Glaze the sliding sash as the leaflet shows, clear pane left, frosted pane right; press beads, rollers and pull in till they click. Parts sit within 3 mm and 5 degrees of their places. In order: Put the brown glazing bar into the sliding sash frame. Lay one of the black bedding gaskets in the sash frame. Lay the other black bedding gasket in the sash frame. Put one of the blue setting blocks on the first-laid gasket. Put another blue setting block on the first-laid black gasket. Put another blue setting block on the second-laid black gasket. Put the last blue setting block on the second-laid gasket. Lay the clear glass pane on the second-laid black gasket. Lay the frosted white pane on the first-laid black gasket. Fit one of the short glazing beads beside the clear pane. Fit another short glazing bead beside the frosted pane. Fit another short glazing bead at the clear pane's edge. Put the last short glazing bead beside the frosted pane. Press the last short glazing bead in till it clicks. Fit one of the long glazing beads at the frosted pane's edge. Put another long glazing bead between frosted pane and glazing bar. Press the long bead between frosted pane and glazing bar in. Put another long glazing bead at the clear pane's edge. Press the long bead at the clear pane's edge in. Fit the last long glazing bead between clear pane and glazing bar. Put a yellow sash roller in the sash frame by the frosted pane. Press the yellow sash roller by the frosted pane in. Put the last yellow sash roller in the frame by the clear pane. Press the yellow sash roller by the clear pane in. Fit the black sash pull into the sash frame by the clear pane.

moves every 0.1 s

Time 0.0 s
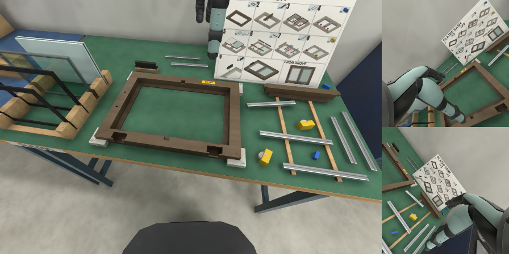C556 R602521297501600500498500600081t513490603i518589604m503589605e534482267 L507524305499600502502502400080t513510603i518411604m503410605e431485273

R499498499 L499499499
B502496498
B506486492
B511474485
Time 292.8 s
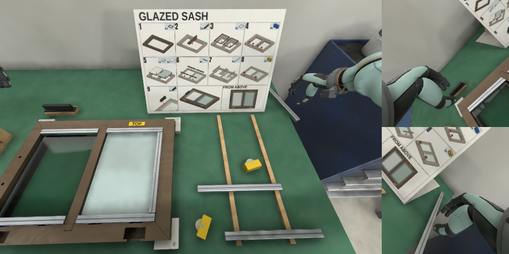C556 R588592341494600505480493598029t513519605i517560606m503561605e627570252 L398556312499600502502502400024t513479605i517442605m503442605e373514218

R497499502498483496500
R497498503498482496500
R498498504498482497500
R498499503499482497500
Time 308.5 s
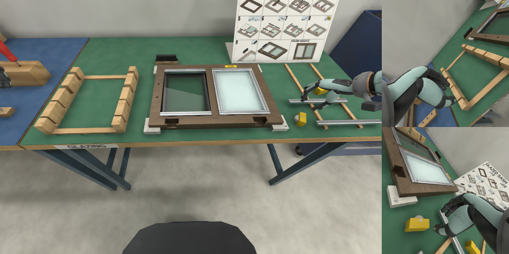C556 R601593334493600506453492588030t513518604i518561605m503561605e629570245 L398556312499600502502502400024t513479605i517442605m503442605e373514219

R543499485497517497500
R543500485497518497500e507490478
R542500485498518497500e505494480
R542500485498517497500
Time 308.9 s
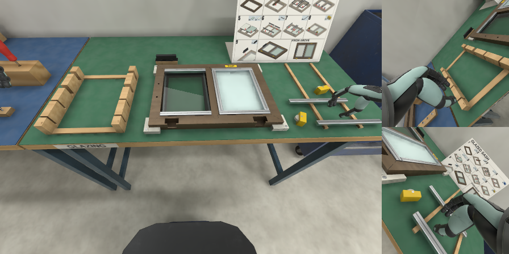C556 R620593327498600503478496597030t513518604i518561605m503561605e632565234 L398556312499600502502502400024t513479605i517442605m503442605e372514219

R539502487498516497500
R534504489498514498500
R522508493498509498500
R511510496499505499500
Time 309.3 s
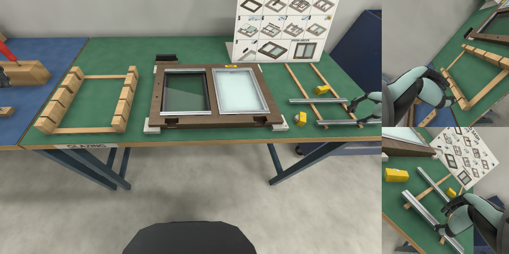C556 R632596324501600501495499600030t513518604i518561605m503561605e633564229 L398556312499600502502502400024t513479605i517442605m503442605e372514219

R504506498
hold
hold
hold
hold
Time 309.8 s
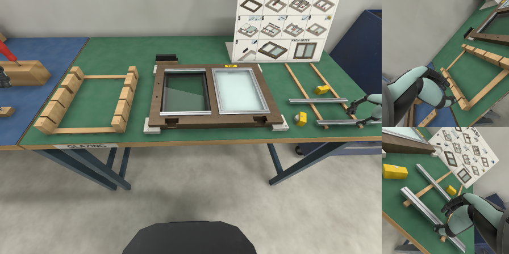C556 R633597323501600501496499600030t513518604i518561605m503561605e633565228 L398556312499600502502502400024t513479605i517442605m503442605e372514219

R499504499499500500500
R499509499
R500509499499501501500
R500508499t500503500i500497500m500497500
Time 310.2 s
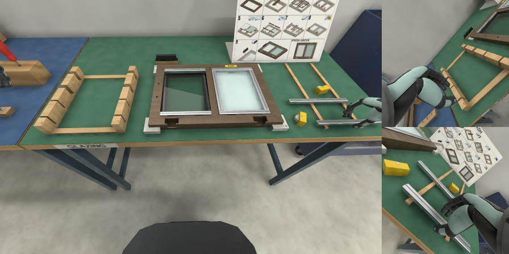C556 R633601323500600499497501600030t513518604i518561605m503561605e633566228 L398556312499600502502502400024t513479605i517442605m503442605e372514219

R499504498499500499500t500509500i500491500m500492500
R499500498499500498500t500512500i500488500m500488500
R500498499500500498500t500503500i499498500m500499500
Rt501508498i499495498m501498499
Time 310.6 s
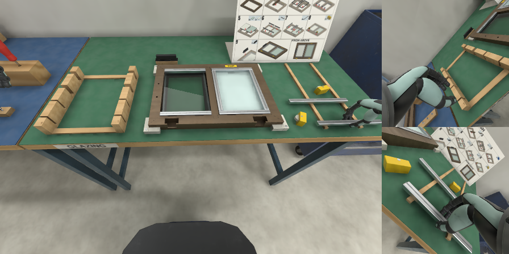C556 R633602323502600498497502600016t513525605i518553606m503554605e633566228 L398556312499600502502502400024t513479605i517442605m503442605e373514219

Rt501513496i499493497m501497498
R499496499t501516495i500489497m500494498
R499487498t501513496
R499477498500499500500
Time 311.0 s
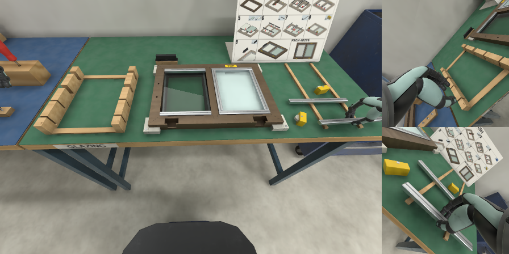C556 R632600323502600498497502600012t513528604i518552605m503553605e633565228 L398556312499600502502502400024t513479605i517442605m503442605e372514219

R495469500500495500500
R487466503500491501500
R471477506501487501500e500492512
R456489509502485502500e498501515
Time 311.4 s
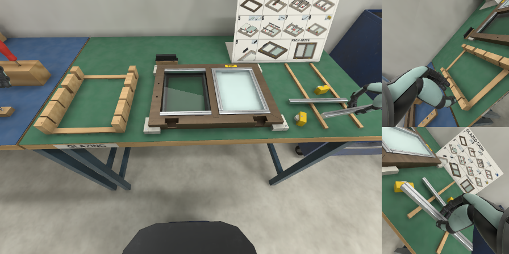C556 R623588325502600500481501598012t512528604i518551605m503552605e634559231 L398556312499600502502502400024t513479605i517442605m503442605e372514219

R450495510502485502500e497504518
R450497510501486502500e496504521
R449498510501486503500
R449497510502486503500
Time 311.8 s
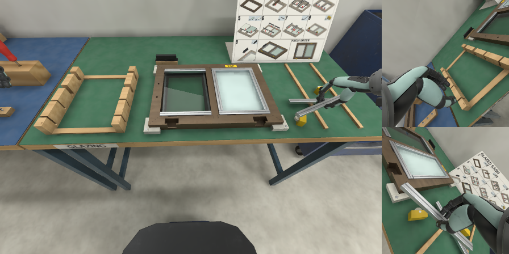C556 R601587330499600501460498592012t512528604i518551605m503552605e632560240 L398556312499600502502502400024t513479605i517442605m503442605e373514219

R449498509502486503500
R448499508502486503500
R449500508502486503500
R450500508502486503500e483520531
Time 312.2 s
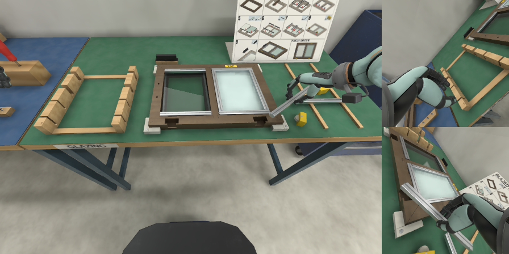C556 R579588335495600503442495581012t512528604i518551605m503552605e628564252 L398556312499600502502502400024t513479605i517442605m503442605e373514219

R450500509502486503500
R450500510502486503500
R450500510502486503500
R450500510502486503500
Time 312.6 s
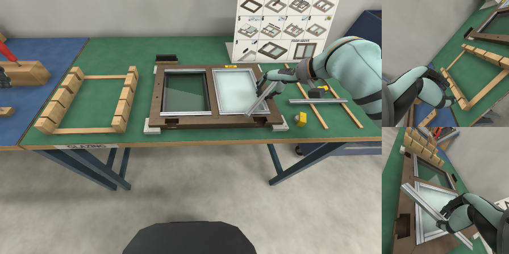C556 R557589340491600504426491567012t512528604i518551605m503552605e619571266 L398556312499600502502502400024t513479605i517442605m503442605e373514218

R450499509503486502500
R449499509503486502500
R449499509502486503500e464512531
R449498509502487503500e461510529
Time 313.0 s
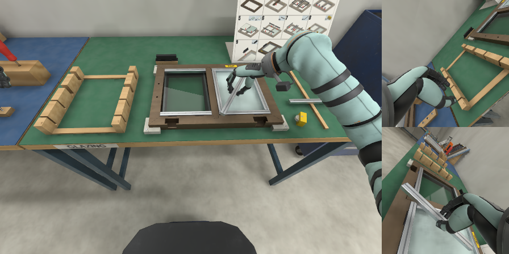C556 R537588344488599504415487551012t512528604i518551605m503552605e606575280 L398556312499600502502502400024t513479605i517442605m503442605e373514218

R450498510502487502500
R451497510502486502500t502514496
R451498510502486503500
R452499510502487503500
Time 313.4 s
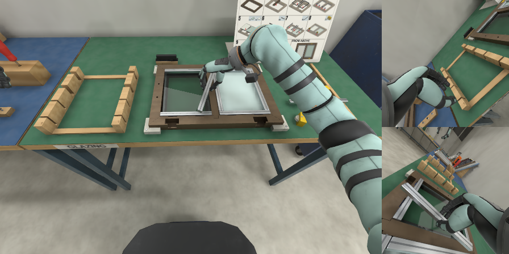C556 R513588349483599502406483529011t513528604i518551605m503552605e588576291 L398556312499600502502502400024t513479605i517442605m503442605e373514218

R452499509503487502500
R451499509503487502500
R451501510502487503500
R453502510502488503500
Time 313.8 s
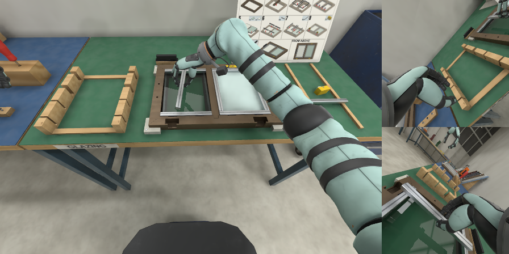C556 R491589354480598501403480509011t513528604i518551605m503552605e567572299 L398556312499600502502502400024t513479605i517442605m503442605e373514218

R459505509502489502500
R467507506502491501500
R480510502502495501500
R491511500502498501500
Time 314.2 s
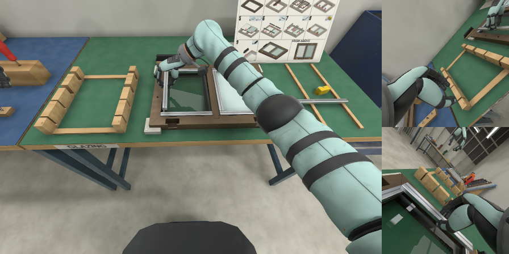C556 R479593357478598500402478497011t513528604i518551605m503552605e549567300 L398556312499600502502502400024t513479605i517442605m503442605e374514218

R498507499
hold
hold
hold
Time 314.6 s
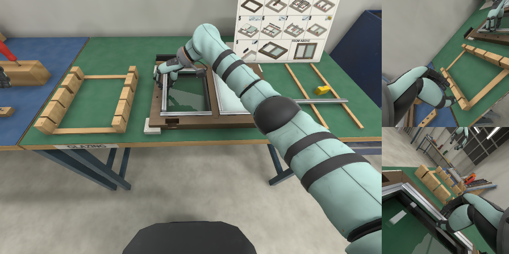C556 R478595357478597501403478497011t513528604i518551605m503552605e548567300 L398556312499600502502502400024t513479605i517442605m503442605e373514218

hold
hold
R502498498
hold
hold
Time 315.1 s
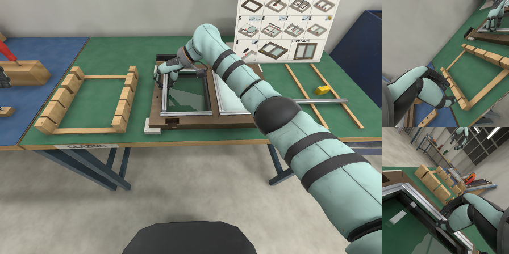C556 R478595357478597501403478497011t513528604i518551605m503552605e548568300 L398556312499600502502502400024t513479605i517442605m503442605e373514218

R501498498
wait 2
R502498501500501501500
R502499503501503502500
R502500502
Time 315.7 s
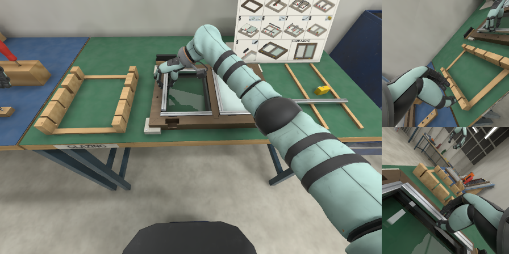C556 R478595358476597502403476499011t513528604i518551605m503552605e549568300 L398556312499600502502502400024t513479605i517442605m503442605e373514218

R501501500
R501501497
R501501496500501500500
R501502498499501500500t503514495i498490496m501496499
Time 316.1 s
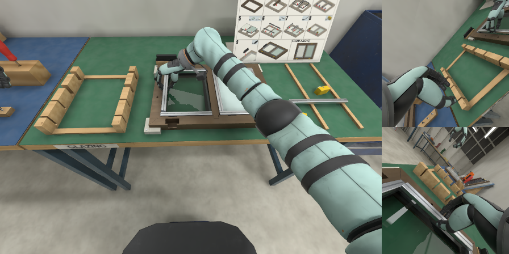C556 R478597358476597502403476500011t513528604i518551605m503552605e549569300 L398556312499600502502502400024t513479605i517442605m503442605e373514218

R500504499498500500500t502510496i499493497m501497499
R500502499t501504499i500497499m500499500
R500500499t499499500i501500500m499501500
Rt499499500i501501500m499502500
